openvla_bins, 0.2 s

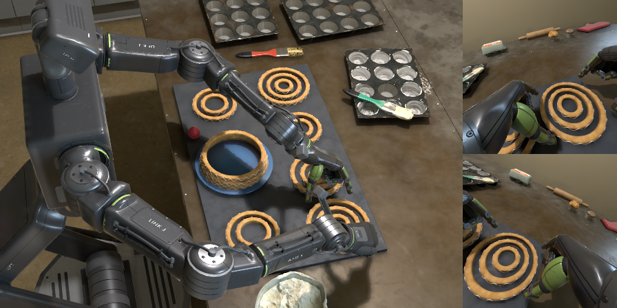R 291 213 1682, -5 40 92, 97 -19 14, 65, tips 15 -8 124, 15 101 125, 6 43 74, -10 40 66, -22 39 59. L 250 101 1776, 12 91 40, -97 19 -14, 66, tips 15 8 124, 15 -101 125, 6 -43 74, -10 -40 66, -22 -39 59. Base. Camera 2288, 0 -63 -77

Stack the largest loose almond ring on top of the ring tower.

127 131 132 128 128 128 173 128 128 128 128 128 128 128 128 128 128 128 128 128 128 128 129 132 133 128 128 128 174 128 128 128 128 128 128 128 128 128 128 128 128 128 128 128 128 128 128
